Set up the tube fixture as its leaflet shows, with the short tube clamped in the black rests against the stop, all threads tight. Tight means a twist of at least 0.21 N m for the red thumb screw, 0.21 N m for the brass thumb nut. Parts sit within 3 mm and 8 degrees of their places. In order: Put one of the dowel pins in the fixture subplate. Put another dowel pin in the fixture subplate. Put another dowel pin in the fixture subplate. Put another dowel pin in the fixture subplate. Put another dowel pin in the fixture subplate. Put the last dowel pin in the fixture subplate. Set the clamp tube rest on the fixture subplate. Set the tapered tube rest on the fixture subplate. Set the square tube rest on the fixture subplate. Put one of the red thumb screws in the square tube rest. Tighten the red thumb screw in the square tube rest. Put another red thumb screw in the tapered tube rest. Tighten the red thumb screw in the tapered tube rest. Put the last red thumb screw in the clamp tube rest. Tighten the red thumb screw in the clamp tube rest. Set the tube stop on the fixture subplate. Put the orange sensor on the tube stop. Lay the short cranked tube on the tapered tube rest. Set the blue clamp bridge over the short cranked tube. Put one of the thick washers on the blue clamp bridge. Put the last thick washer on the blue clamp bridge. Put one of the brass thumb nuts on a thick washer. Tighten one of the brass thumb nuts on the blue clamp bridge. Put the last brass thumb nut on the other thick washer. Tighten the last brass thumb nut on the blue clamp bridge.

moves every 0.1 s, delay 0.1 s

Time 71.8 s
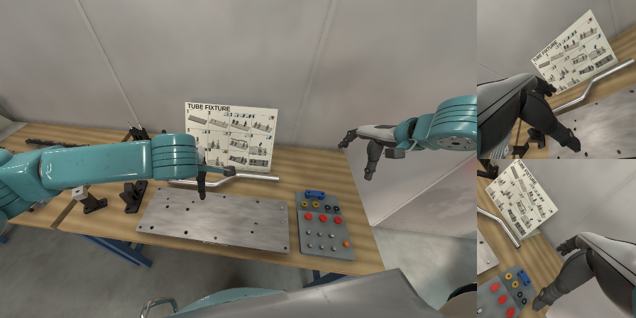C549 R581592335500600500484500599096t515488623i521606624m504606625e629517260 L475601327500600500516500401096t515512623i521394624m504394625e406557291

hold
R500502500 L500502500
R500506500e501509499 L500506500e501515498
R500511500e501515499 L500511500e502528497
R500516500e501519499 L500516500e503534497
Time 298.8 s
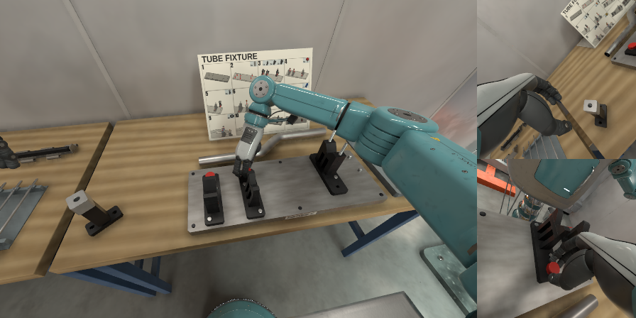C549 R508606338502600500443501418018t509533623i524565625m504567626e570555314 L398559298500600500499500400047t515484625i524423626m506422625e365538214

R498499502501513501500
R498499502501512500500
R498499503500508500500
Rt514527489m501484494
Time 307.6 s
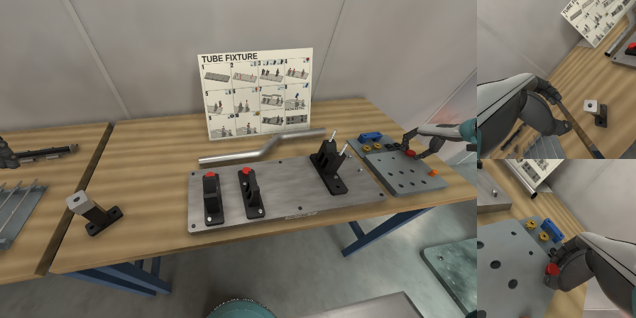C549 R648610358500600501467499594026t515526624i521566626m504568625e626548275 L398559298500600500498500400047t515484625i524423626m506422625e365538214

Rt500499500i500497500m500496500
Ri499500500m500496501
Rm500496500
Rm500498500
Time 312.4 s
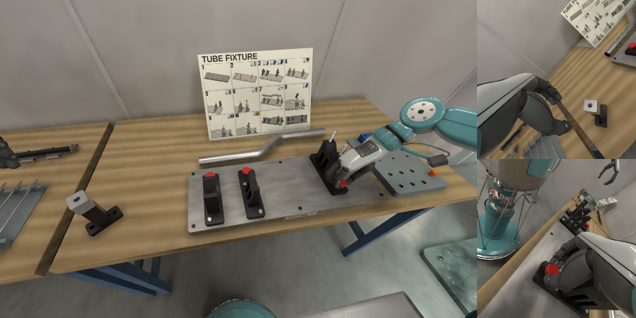C549 R573605324501600498401501490021t515527624i521563625m505564625e629544270 L398559298500600500499500400047t515484625i524423626m506422625e365538214

R500500500501535499500t503516496i499489497m500495499
R501500500501541499500t502513497i499491497m500496499
R501500500500540500500t502510498i499493498m500497499
R500499500500528501500t500503499i500497499m500499499
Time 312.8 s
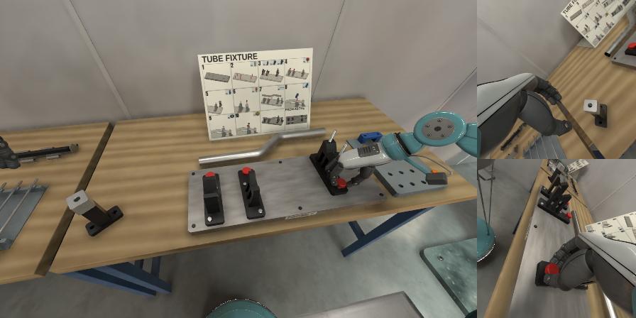C549 R573605324502600499407502537021t516528624i521564626m504564625e632541261 L398559298500600500498500400047t515484625i524423626m506422625e365538214

Rt500499500i501500500m500500499
R501500499500487500500t500499500i500501500m500501500
R501500499500465500500t500498500i500502500m500502500
R500500500499454500500t500497500i500501500m500502500
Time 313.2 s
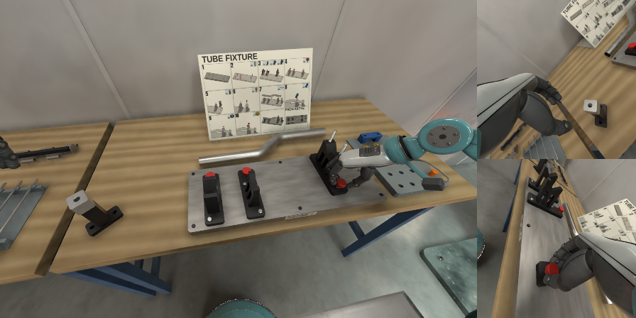C549 R573605324502600499405502530025t516526624i521566626m504566625e632540261 L398559298500600500499500400047t515484625i524423626m506422625e365538214

R500500500499450501500t500496500i500505500m500504500
R499500500499449501500t500498500m500504500e482514540
R499500500500448500500
R500500501500448500500i500501499
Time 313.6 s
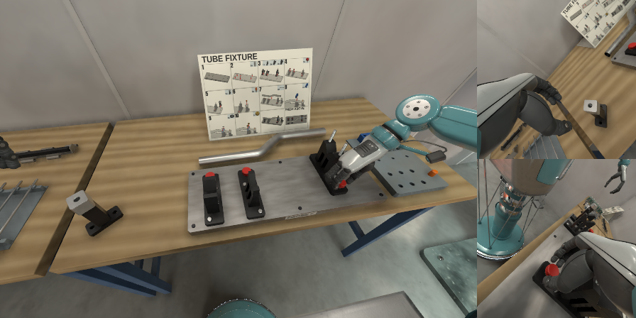C549 R573605324501600499406500466032t516523624i521570626m504570625e627546273 L398560298500600500499500400047t515484625i524423626m506422625e365538214

R500501500499450500500m500501500e475508537
R500501500499466499500
R500500501500486499500
hold
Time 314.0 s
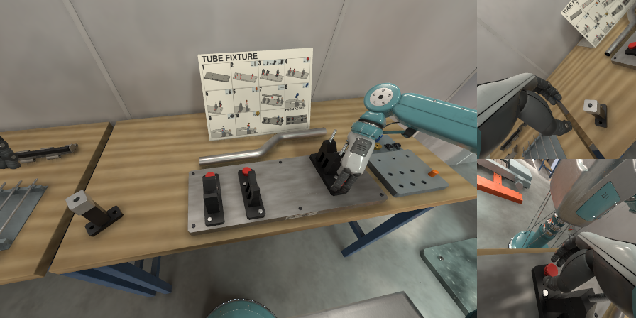C549 R573605324501600498441499419033t516523624i521571625m504571625e619549286 L398560298500600500499500400047t515484625i524423626m506422625e365538214

hold
R501500501501501499500t500501500m500499500
R501500502501502500500t500505500i500496500m500495500
hold
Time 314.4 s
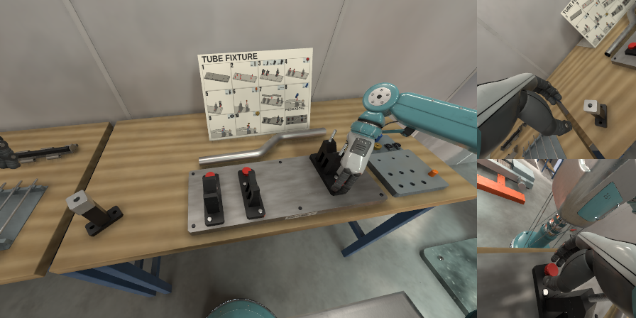C549 R573605325501600500441500420030t516524624i521570625m504569625e618549287 L398559298500600500498500400047t515484625i524423626m506422625e365538214

R500500500500502500500m500495500
R500500500500503500500t499504500i500496500m500496500
R500500500500506500500t499499500
R500500500501521500500t501513496i499493498m500497498
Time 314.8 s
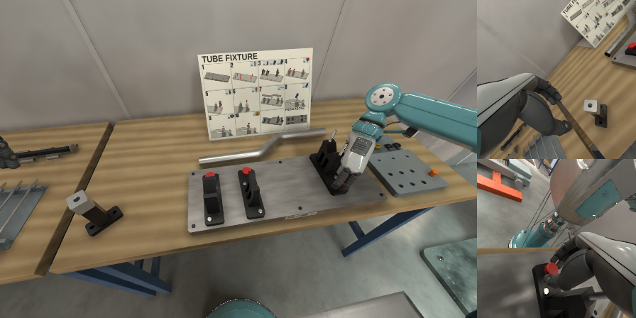C549 R573605325501600500438500422023t515527625i521567625m504565625e619549286 L398559298500600500499500400047t515484625i524423626m506422625e365538214

R500501500501538500500t503527490i499485494m500492496
R501500500500546500500t504532487i499481493m500491496
R500500500500547500500t504530488
R500500500501548500500t505530488i499480493m501490497
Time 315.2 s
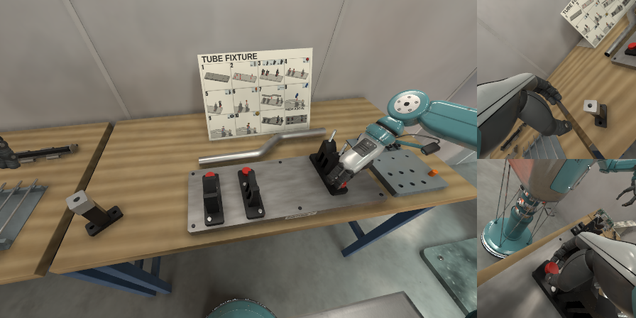C549 R573605325502600500406501466019t514530623i522565625m504564624e625547277 L398559298500600500498500400047t515484625i524423626m506422625e365538214

R500499500501548501500t505529489i498481494m501491497
R500500500501547501500t505526490i498483494m501492497
R500500500501545501500t503519494i499488496m500494498
R499500500500531501500t500507498i500496498m500498499
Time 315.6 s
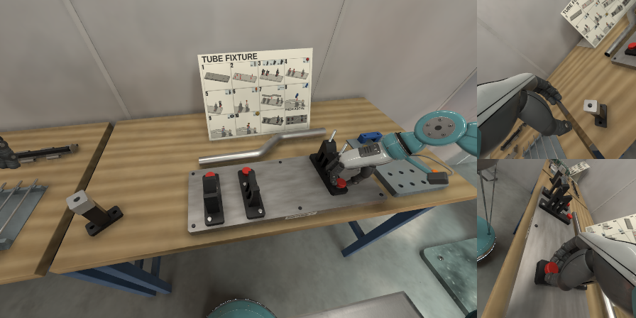C549 R573605325502600500406501535019t515530624i521565625m504563625e632541262 L398559298500600500499500400047t515484625i524423626m506422625e365538214

Rt499500500i501500500m500501500
R500500501500486500500t500499500i500501500m500501500
R500500500500465500500t500499500i500502500m500502500
R500500500499454500500t500498500i500502500m500502500
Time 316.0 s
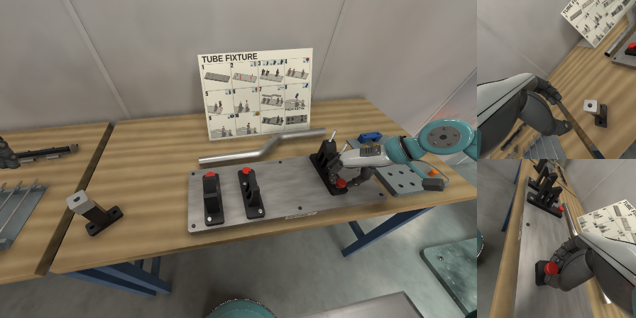C549 R574605325501600500408501538023t514528624i522567625m504565625e633539258 L398559298500600500499500400047t515484625i524423626m506422625e365538214

R500500500499450500500t500496500i500504500m500504500e486514538
R499500500500448500500i500503500m500504500
R499499501500448500500t501502500i499500500m500499500
R500500500499448499500t501505500i499497500m500496500
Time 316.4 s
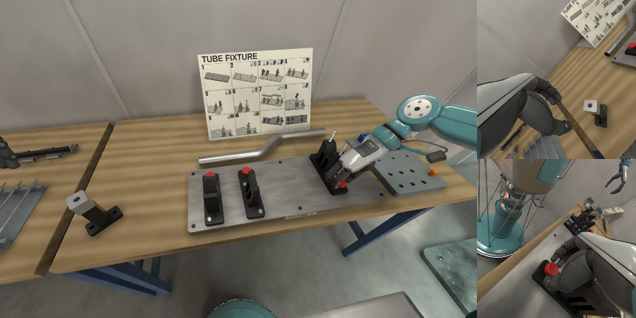C549 R573605325500600501406501465030t514524624i522571625m504569625e627545273 L398559298500600500499500400047t515484625i524423626m506422625e365538214

R500500500499450499500
R500500500499468499500t500499500i500497500m500497500
R499500500500492499500i500497500
R500500500500518499500i500497500m500500501
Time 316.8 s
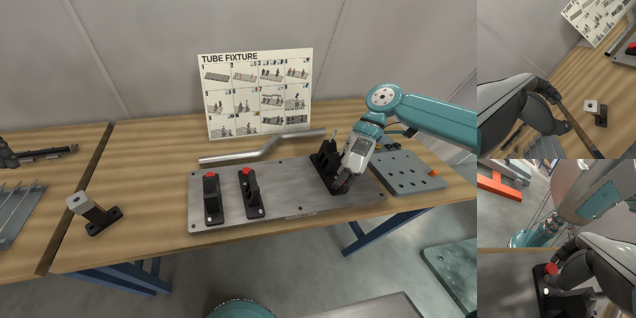C549 R573605325500600500439500421024t515526624i521567625m504565625e619549286 L398559298500600500499500400047t515484625i524423626m506422625e365538214

R501500500500537499500t500503500i500499500m500499500e518491476
R501501500500546500500t502518495i499491497m500495498
R500500500501548500500t503531488i499482493m501490495
R500500500501548500500t504533486i499479492m501488495
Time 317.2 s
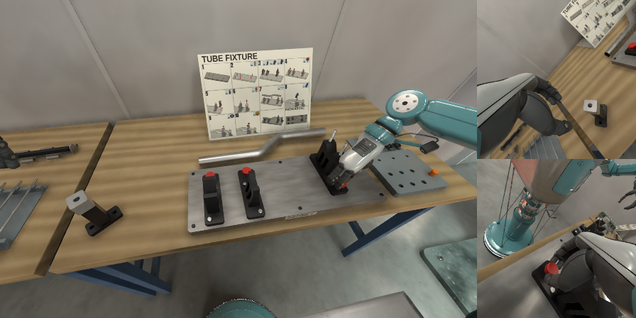C549 R573605325502600500404502471020t515529624i521565624m504563625e627545274 L398559298500600500498500400047t515484625i524423626m506422625e365538214

R500499500501548501500t504531487
R500499500501548501500t504530488i499481493
R500499500500546500500t503525491i498484495m500491497
R500499500500533501500t501511497i499493498m500496499
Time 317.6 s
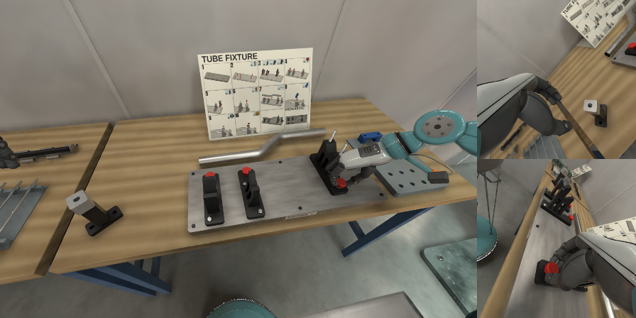C549 R573605325502600500406502533019t515530624i522565624m504563625e632541262 L398559298500600500499500400047t515484625i524423626m506422625e365538214

R500499500501517501500t500499500i499500500m500500499
R500500501500492500500t500499500i500501500m500501500
R500500501499468500500t500499500i500502500m500502500
R500500501499455500500t500498500i500502500m500502500
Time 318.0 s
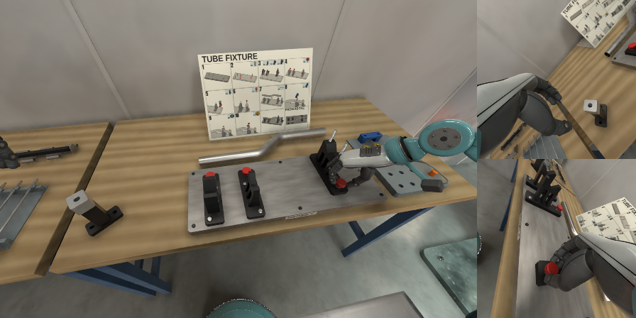C549 R574605325501600500409501541023t515527624i522567625m504565625e633539258 L398559298500600500499500400047t515484625i524423626m506422625e365538214

R500500500500450500500t500497500i500503500m500504500
R499500499500449500500e483514539
R499500500499448500500t500499500i499501500m500501500
R500500500499448499500t500504500i499496500m500495500
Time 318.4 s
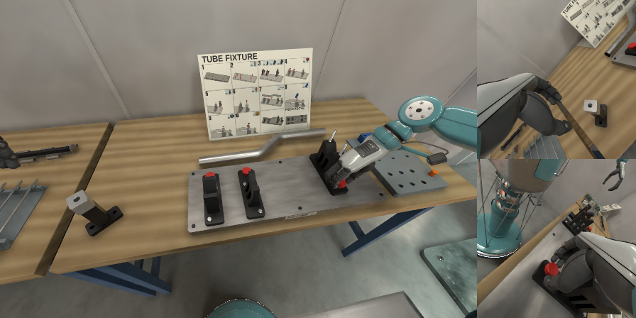C549 R573605325501600501405501469029t515525624i522570625m504568625e628545272 L398559298500600500498500400047t515484625i524423626m506422625e365538214

R500501500499449499500i500496500m500495500e476508536
R500500500500464499500t500504500i500496500
R500499500500487499500t500499500i500499500m501500500
R500500500500512499500t501514496i499492498m500496498
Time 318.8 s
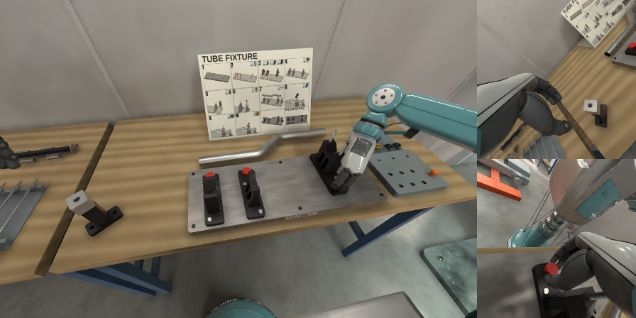C549 R573605325500600500439500421023t515527624i521567625m504564625e619549286 L398560298500600500499500400047t515484625i524423626m506422625e365538214

R500500500500533499500t503527490i499484494m500491496
R501500500500545500500t503524492i499486495m500492497
R500500499500548500500t503524492i500486495
R500500499500548500500t504526491i500484495m501492497
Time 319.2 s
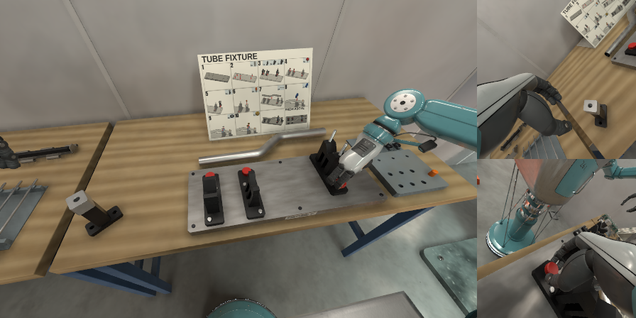C549 R573605325501600500409501460020t514529624i521565625m504563624e624547278 L398559298500600500498500400047t515484625i524423626m506422625e365538214

R500500500501548501500t504528489i499483494
R500500500501548501500
R500500500500548500500t504524491i499486495m500493497
R500499500500537501500t502511497i500493498m500497499
